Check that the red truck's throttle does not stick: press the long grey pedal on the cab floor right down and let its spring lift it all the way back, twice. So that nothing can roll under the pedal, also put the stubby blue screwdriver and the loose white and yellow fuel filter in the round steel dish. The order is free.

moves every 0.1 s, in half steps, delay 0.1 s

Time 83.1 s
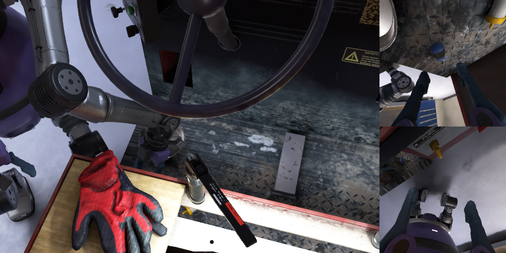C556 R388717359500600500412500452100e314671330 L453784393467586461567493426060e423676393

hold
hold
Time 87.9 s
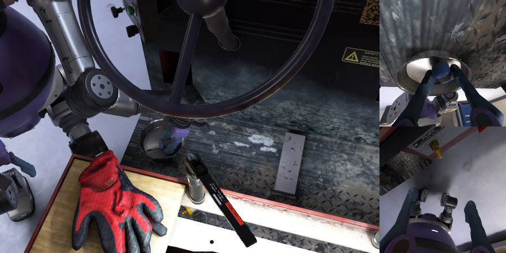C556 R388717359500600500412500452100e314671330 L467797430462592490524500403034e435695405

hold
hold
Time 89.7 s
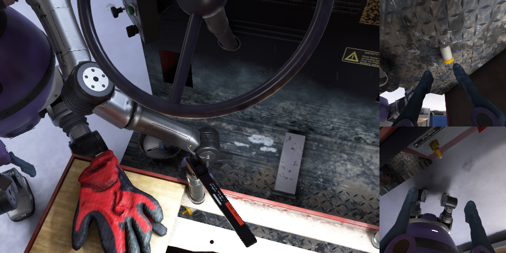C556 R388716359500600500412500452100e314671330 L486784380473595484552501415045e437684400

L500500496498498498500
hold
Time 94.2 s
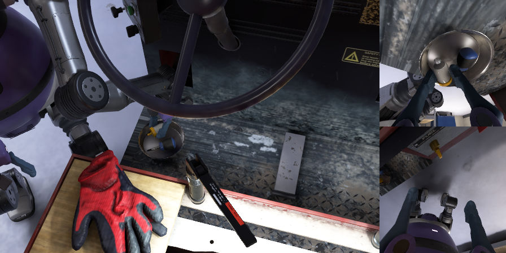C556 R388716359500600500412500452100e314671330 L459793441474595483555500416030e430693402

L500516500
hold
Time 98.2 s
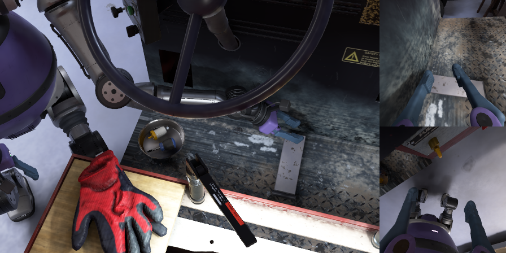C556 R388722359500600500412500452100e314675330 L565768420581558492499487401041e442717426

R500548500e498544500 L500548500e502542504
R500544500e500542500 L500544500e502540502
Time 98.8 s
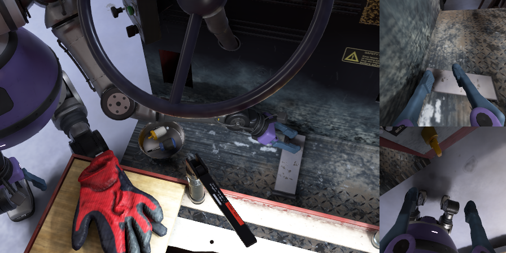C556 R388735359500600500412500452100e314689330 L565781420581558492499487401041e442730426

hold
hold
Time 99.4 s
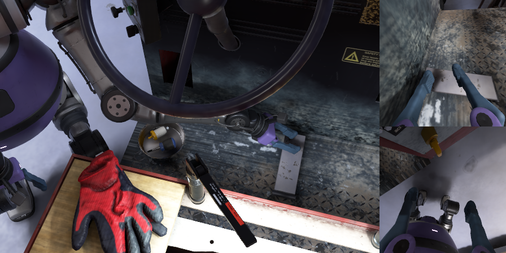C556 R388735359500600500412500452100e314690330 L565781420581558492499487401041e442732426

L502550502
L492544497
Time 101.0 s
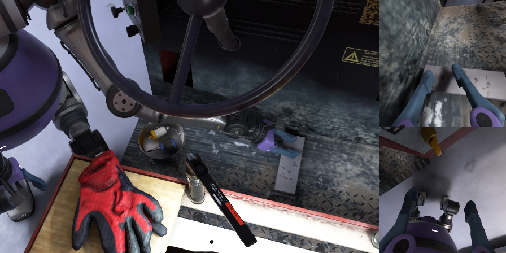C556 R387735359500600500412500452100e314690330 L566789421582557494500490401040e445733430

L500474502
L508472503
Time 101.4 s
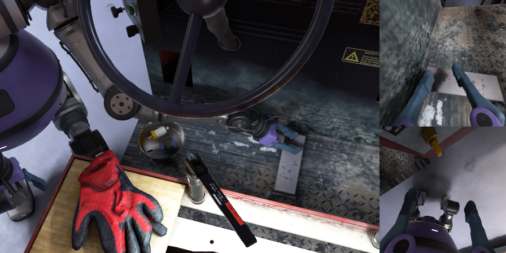C556 R388735359500600500412500452100e314690330 L566783421580559493500488401041e444732428

L500498498
hold
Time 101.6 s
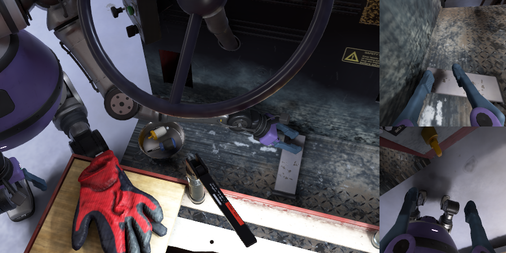C556 R388735359500600500412500452100e314690330 L567783421580559493500488401041e444732428

hold
L498518498
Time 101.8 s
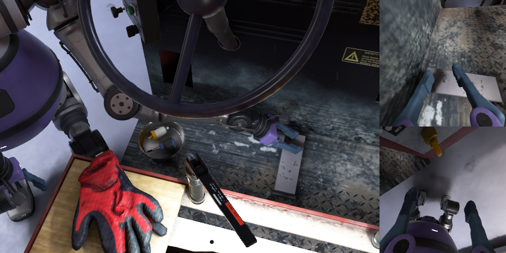C556 R388735359500600500412500452100e314690330 L567782421580559493500488401041e444732428

L496536498
L492542499
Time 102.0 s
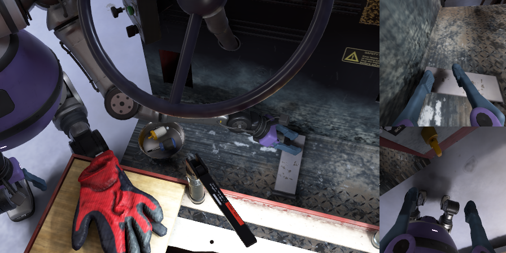C556 R388735359500600500412500452100e314690330 L566785420580559493500488401041e444732428

L488540499
L486558499
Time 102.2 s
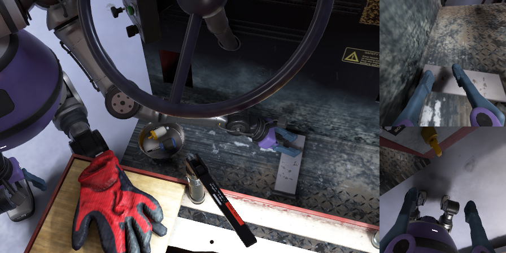C556 R388735359500600500412500452100e314690330 L566787420581558493500488401041e445732429

L482576499
L478580496
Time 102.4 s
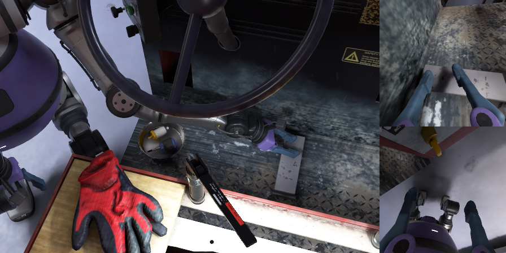C556 R387735359500600500412500452100e314690330 L566790421583556494500489401041e445733430

L474580494
L473572492
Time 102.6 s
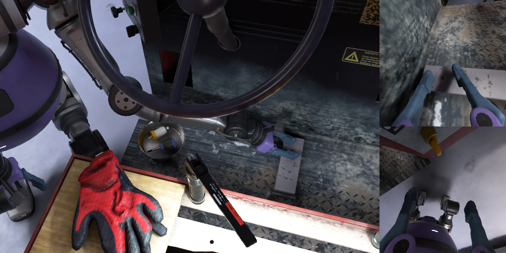C556 R387735359500600500412500452100e314690330 L566793421583555494500490400041e447733431

L471564490
hold
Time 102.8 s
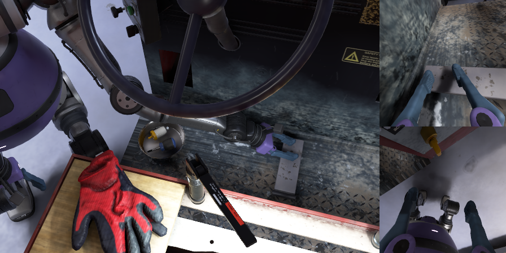C556 R387735359501600500412500452100e314690330 L566794421584554494499491400041e447732432

hold
L477538492e490506497
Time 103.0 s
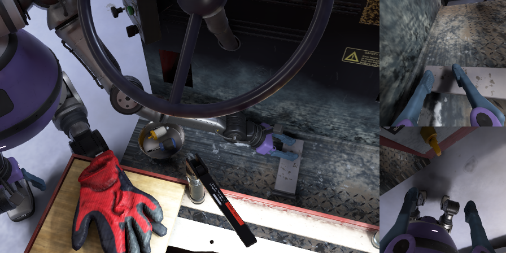C556 R387735359501600500412500452100e314690330 L566794421584554495499491400041e447732432

L482516495e486506495
L486500495e485506493
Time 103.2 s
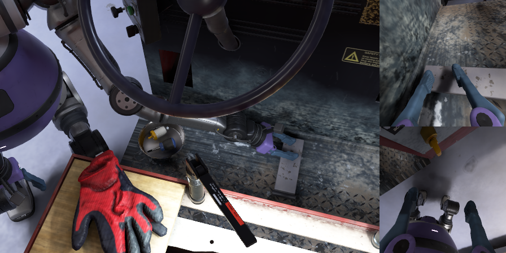C556 R387735359500600500412500452100e314690330 L566792421583555494499491400041e447732431

L490494497e486502493
L496482500e490500493
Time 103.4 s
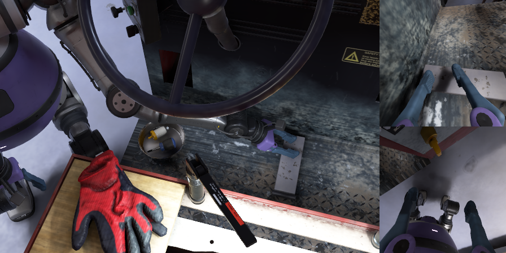C556 R387735359500600500412500452100e314690330 L566789421582556494500490401040e445733430

L502472502e494496494
L506472502e500494494
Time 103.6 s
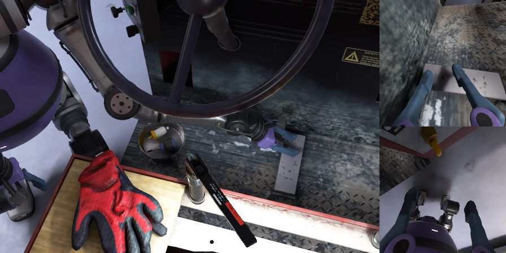C556 R388735359500600500412500452100e314690330 L566786421580559493500489401041e444733429

L504478498498500500500e502492494
L502494498
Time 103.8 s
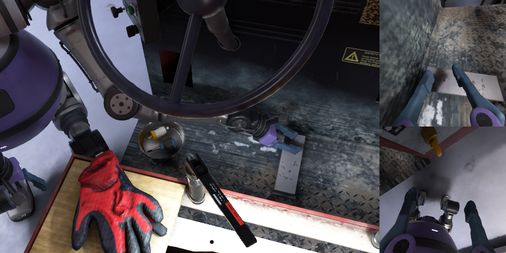C556 R388735359500600500412500452100e314690330 L566783421580559493500488401041e444732428

hold
hold
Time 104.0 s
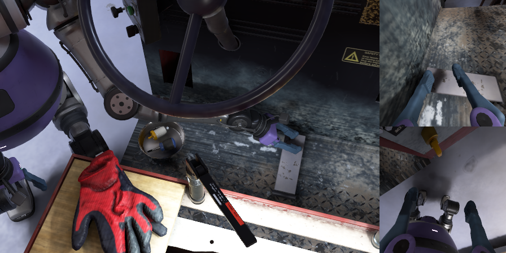C556 R388735359500600500412500452100e314690330 L567783421580559493500488401041e444732428

hold
L475464482500500500538
L451426464
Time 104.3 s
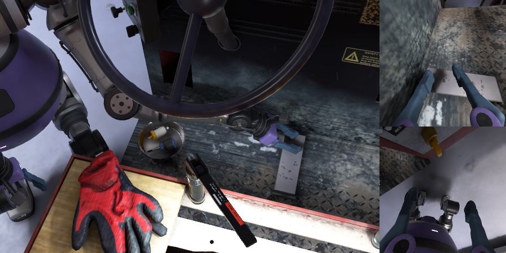C556 R388735359500600500412500452100e314690330 L567782421580559493500488401041e444732428

L445416458
L454432466
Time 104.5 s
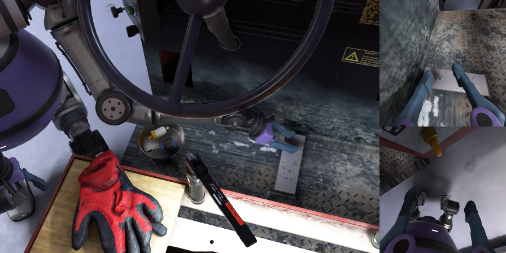C556 R388735359500600500412500452100e314690330 L561775417580559493500488401046e437731422

L473462480
L492486493
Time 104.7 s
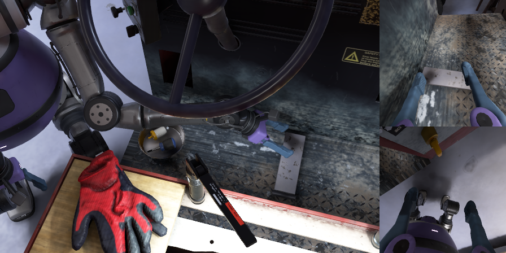C556 R388735359500600500413500452100e314690330 L556767413580559493500488401079e432730417

hold
hold
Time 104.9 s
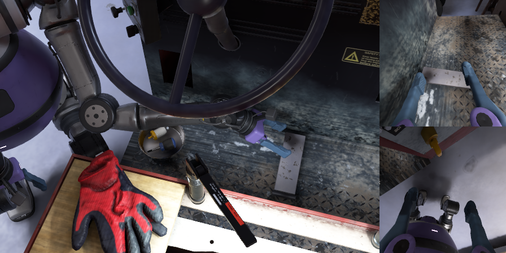C556 R388735359500600500412500452100e314690330 L555765412580559493500488401079e431729416

hold
hold
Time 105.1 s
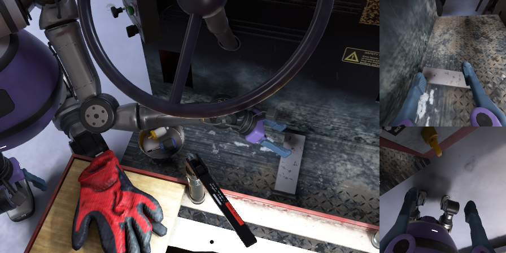C556 R388735359500600500412500452100e314690330 L555765412580559493500488401079e431729416

hold
hold
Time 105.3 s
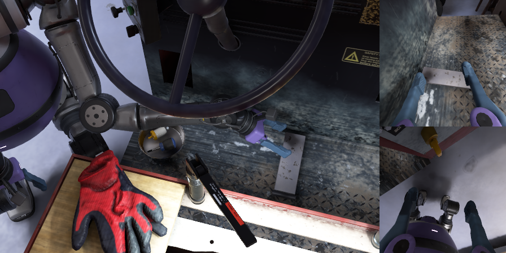C556 R388735359500600500412500452100e314690330 L555765412580559493500488401079e431729416

hold
hold
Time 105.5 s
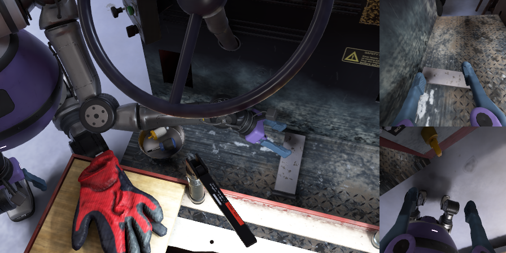C556 R388735359500600500412500452100e314690330 L555765412580559493500488401079e431729416

done
